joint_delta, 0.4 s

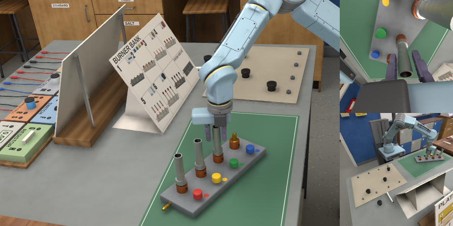R joints 5 48 56 96 -65 72 -56, 524 264 110, 0 0 -100, 98 21 0, 31. Torso joints 517. Base. Camera 261 1320 860, 31 -80 -52, -95 -30 -11

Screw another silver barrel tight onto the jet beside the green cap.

R516514527503471516334500 T501
